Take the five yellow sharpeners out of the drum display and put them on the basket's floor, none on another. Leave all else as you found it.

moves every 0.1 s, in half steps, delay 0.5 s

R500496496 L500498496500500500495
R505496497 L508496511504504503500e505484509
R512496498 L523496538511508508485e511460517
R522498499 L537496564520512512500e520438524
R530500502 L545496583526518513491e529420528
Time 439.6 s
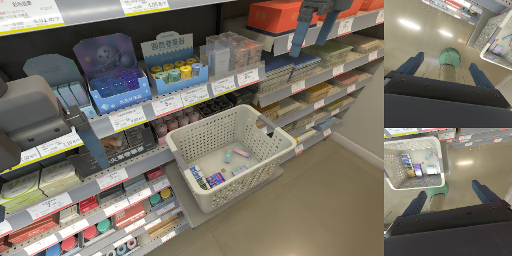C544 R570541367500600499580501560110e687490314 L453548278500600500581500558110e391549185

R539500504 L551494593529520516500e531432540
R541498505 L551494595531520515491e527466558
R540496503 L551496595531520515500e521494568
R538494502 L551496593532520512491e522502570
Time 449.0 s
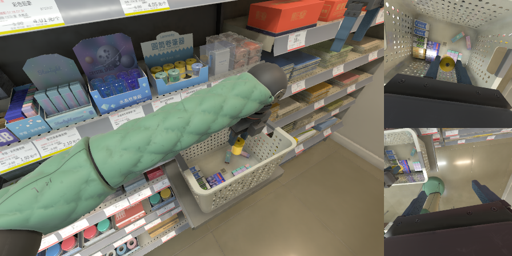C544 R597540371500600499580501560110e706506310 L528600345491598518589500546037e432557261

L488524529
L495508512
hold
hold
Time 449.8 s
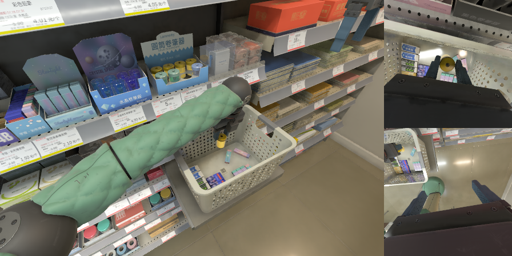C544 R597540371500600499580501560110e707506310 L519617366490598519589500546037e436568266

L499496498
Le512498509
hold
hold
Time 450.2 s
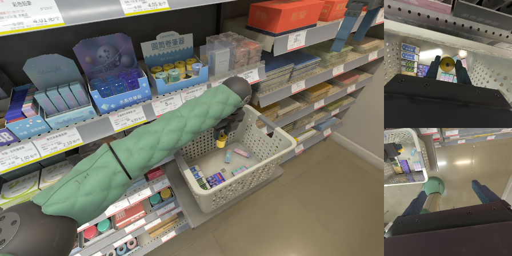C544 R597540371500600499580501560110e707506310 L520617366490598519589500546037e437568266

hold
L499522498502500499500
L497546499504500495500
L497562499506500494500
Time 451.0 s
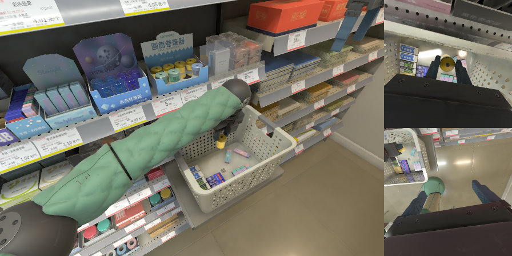C544 R597540371500600499580501560110e706506310 L520621366491598520589499546037e437568266

L501520497
L500512496
L498502496
hold
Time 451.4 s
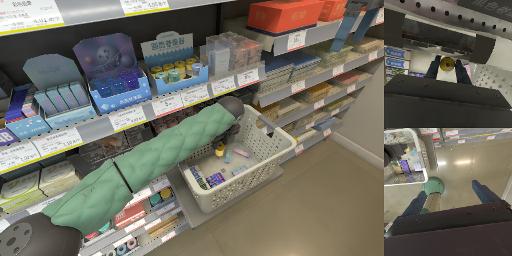C544 R596540371500600499580501560110e706506310 L519633367494597523589495546037e435577264

hold
L499498498500500500515
L499498498500500500509
hold
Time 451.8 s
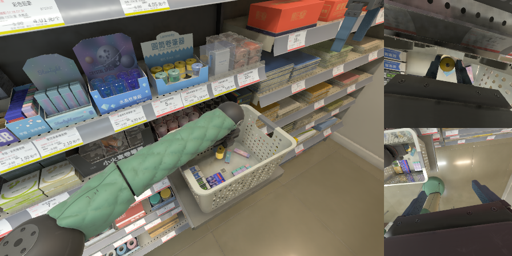C544 R597540371500600499580501560110e706506310 L520637367494597523589495546037e435579264

L500496496500500500497
hold
hold
L501496497500500500497
hold
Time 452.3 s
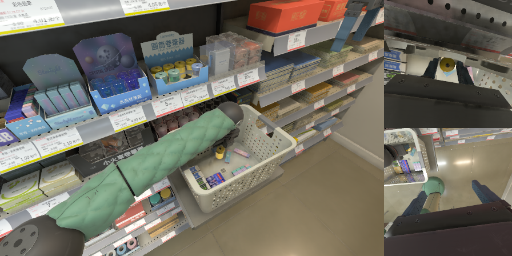C544 R597540371500600499580501560110e706506310 L519637367494597523589495546052e435580264

hold
hold
hold
hold
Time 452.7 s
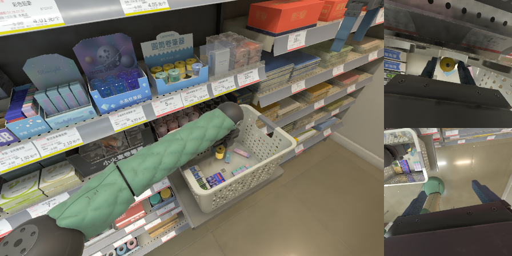C544 R597540371500600499580501560110e706506310 L519637367494597523589495546049e435579264

hold
L498470496
L496442497503500501497
L490418494506502503509
L484408491510504506500e491448491
L475398488516506509497
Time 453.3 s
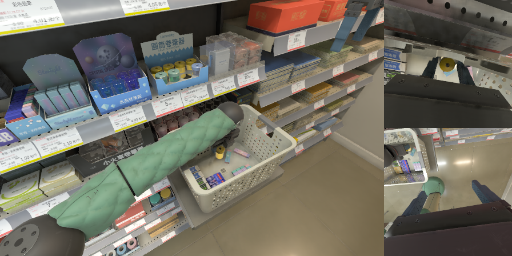C544 R597540371500600499580501560110e706506310 L520637367494597522589495546046e435579264

L470398487520508512500
L467398486523508513500
L467394489525508512500e475448470
L468396488524510510500e477448469
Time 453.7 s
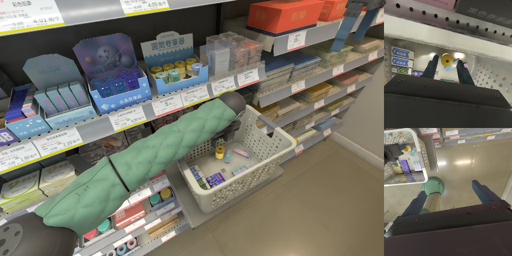C544 R597540371500600499580501560110e706506310 L518624366493596526589495545045e434574263

L468394488525510512500e478450469
L467400486525508512500e476460465
L467394486524508510500e479462466
L466394487524510510500e477464462
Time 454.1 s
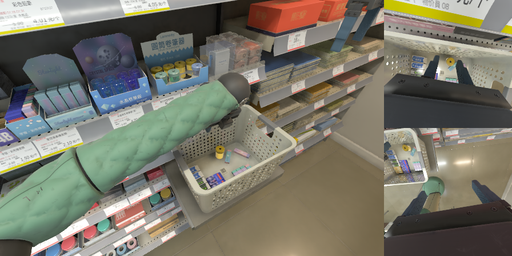C544 R597540371500600499580501560110e706506310 L512602364486590541592496539042e428561257

L467396489525510509500e476468461
L468396495525510509500e482472467
L464404506525510509500e482486471
L462424530524512507500e489498483
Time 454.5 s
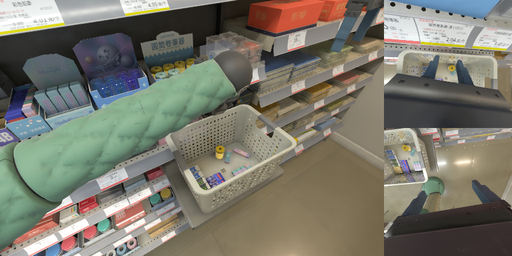C544 R597540371500600499580501560110e707506310 L505580362483580558595498532042e422549248

L460444556523512505500
L461464576522510504500
L463482584518508504500e510530527
L466490584515508503500e514528531
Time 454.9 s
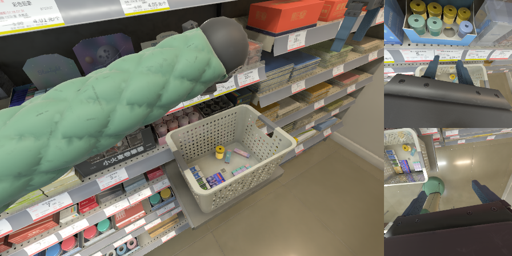C544 R597540371500600499580501560110e707506310 L497557361482566573597499524042e416540238

L469492578514510501500e514532531
L482502555509518500500e506536519
L493510533504526500500e499536510
L500514516502528499500e497532506
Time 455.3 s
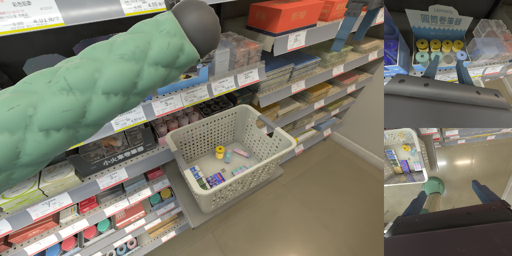C544 R597540371500600499580501560110e707506310 L489547374486553584599500516042e414541236

L502514508500522500500
L503508501500514500500
L504500498
hold
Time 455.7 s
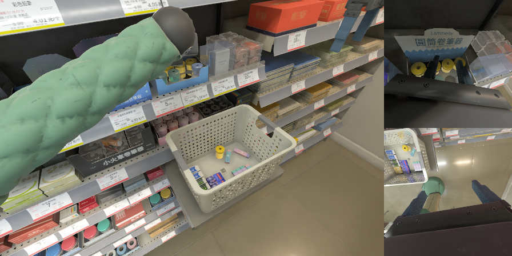C544 R597540371500600499580501560110e707506310 L484547390495547588600500505042e416546240

hold
hold
hold
hold
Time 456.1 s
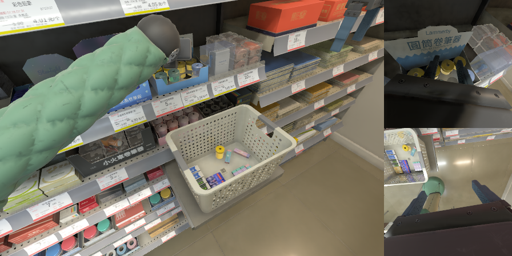C544 R596540371500600499580501560110e707506310 L484550392508547588600500491042e414550239

L499498494
hold
hold
hold
L502504499500510500500
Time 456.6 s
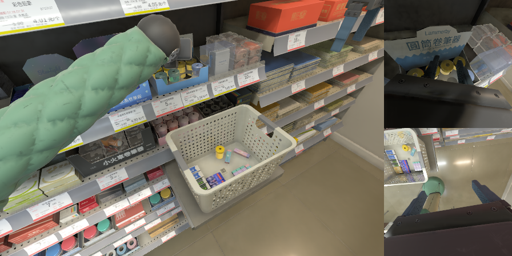C544 R597540371500600499580501560110e707506310 L484550392508547588600500491042e414550239

L504512503500522500500
L504518507500528500500
L505518509502530499500
L507512505502526499500e505530513
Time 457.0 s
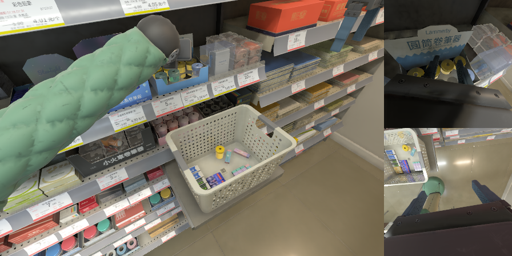C544 R597540371500600499580501560110e707506310 L484550392508547588600500491042e414550239

L505508502500518500500e507520512
L504500498500510500500e507514512
hold
hold
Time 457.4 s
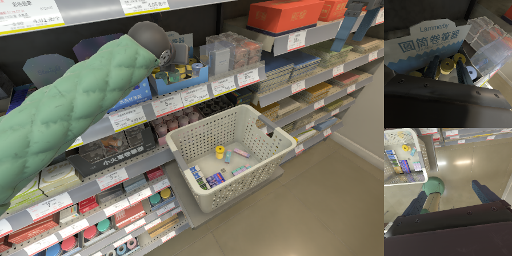C544 R597540371500600499580501560110e707506310 L485554394521547586597500476042e413554239

hold
L498498496500500500497
L500498496500500500496
L500496496500500500509
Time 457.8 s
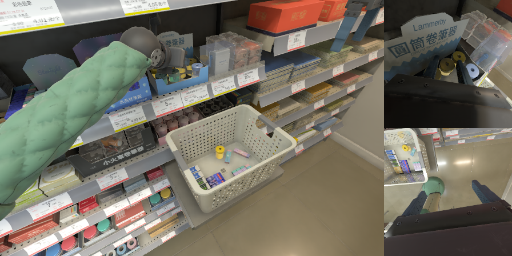C544 R597540371500600499580501560110e707506310 L486556395532547583593500464042e413557239

L500496496500500500497
hold
hold
hold
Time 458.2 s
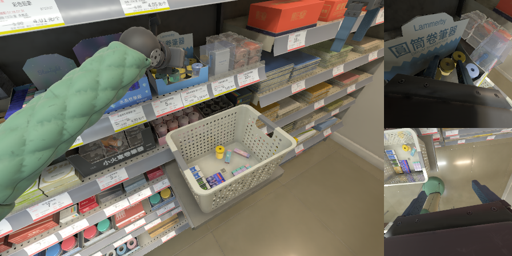C544 R597540371500600499580501560110e707506310 L486556395532547583593500464042e412558239

hold
L500496496502496499500
L500486496502486499500
L500474496502476499500
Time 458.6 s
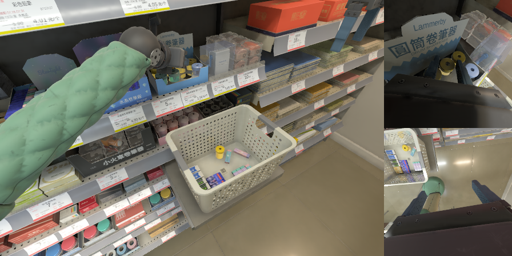C544 R597540371500600499580501560110e707506310 L486556395532547582593500464037e412558239

L502464495506468499500
L501460493509466500500
L499462494509468500500e518480516
L496468493506474499500e518482517
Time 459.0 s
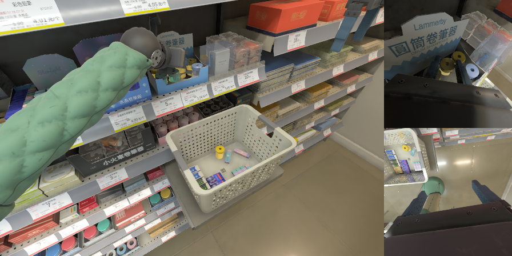C544 R597540371500600499580501560110e707506310 L486556395530546583594500467037e412557239

L496480493504484500500
hold
hold
hold
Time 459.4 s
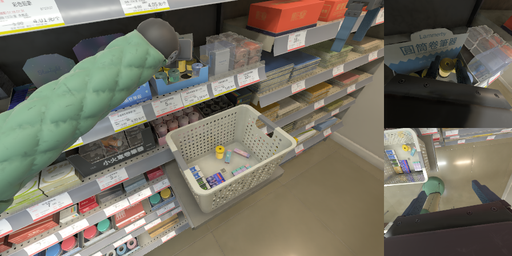C544 R597540371500600499580501560110e707506310 L486549394510542590599500489037e414552240

hold
hold
L503496496
L504498498
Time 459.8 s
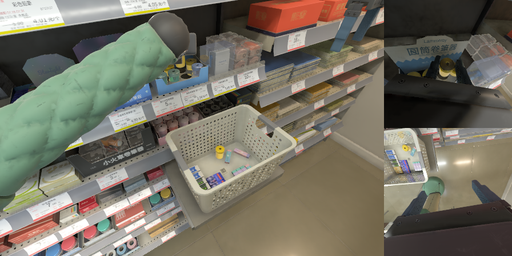C544 R597540371500600499580501560110e707506310 L485546394501540592600500499037e415549241

hold
hold
hold
L512494471497494499500
L524492444497486499500
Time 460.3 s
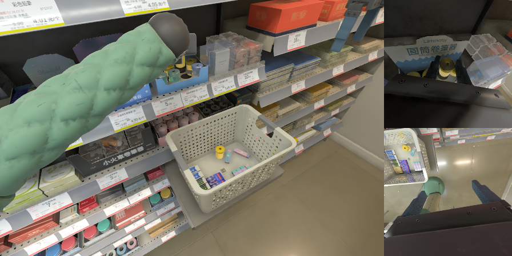C544 R597540371500600499580501560110e707506310 L486546394501540592600500499037e416549241

L535492422496480500500e504480498
L540500410493478499500e507476501
L545514407493478499500e509480504
L545532414490478499500e510490510
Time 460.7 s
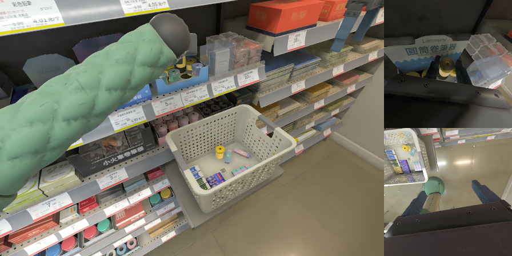C544 R597540371500600499580501560110e707506310 L486546394501540592600500499037e416549241

L546548421485480497500e515498519
L548556429485484497500e518504524
L552560428485484497500e523504531
L552558428484484495500e524506532
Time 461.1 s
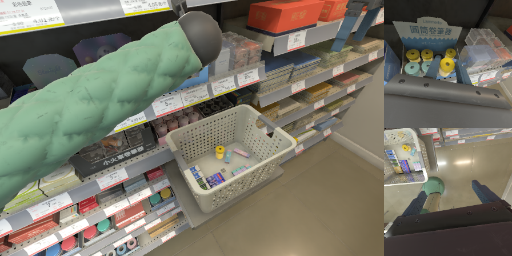C544 R597540370500600499580501560110e707506310 L494546377488544589599500514037e415544239

L553558426484484495500e525510534
L550558425485484494500e525514534
L549560426485486494500e526518536
L548562429483486493500e528524539
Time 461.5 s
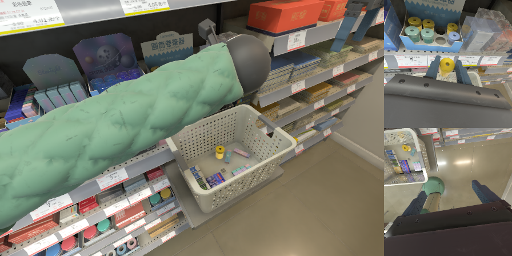C544 R597540371500600499580501560110e707506310 L505557360477552582596500527037e417542241

L544564435483488493500e528532539
L538566445485490492500e523536533
L528566455484494491500e513544525
L518558463481498490500e507546517
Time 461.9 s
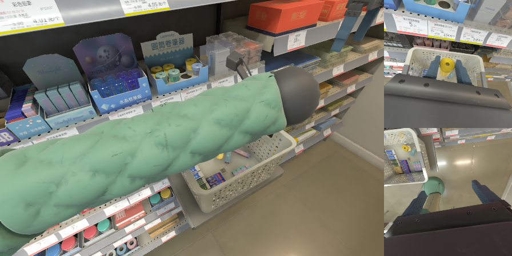C544 R597540371500600499580501560110e707506310 L516570345470561573592500538037e422543246

L513538473475500488500e501540511
L509518479469500485500e499532507
L510506481468500483500
L510504481468500483500
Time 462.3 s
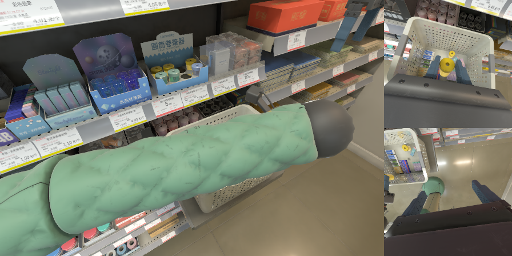C544 R597540371500600499580501560110e706506310 L525584332468571563589500546037e426548253

L510502481465500482500
L507500483468500483500e505504504
L506498485474500485500e504474498
L503498489480500488500e502484499
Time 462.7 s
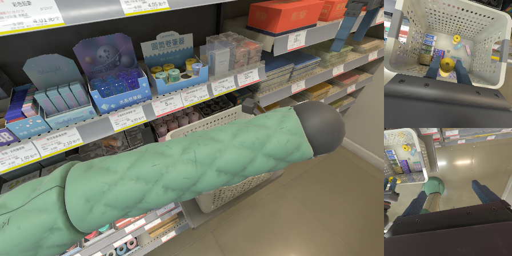C544 R596540371500600499580501560110e706506310 L528592327476585547589500546037e426555255

L492504515488500495500
L483514544
L474528562
L472544565
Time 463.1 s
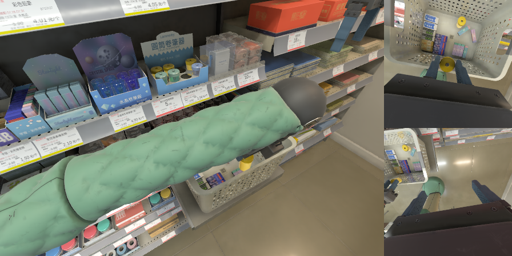C544 R597540371500600499580501560110e707506310 L530593324487596526589500546037e426558255

L473556563
L473560560
L474560557502500499500
L474556553e512538514
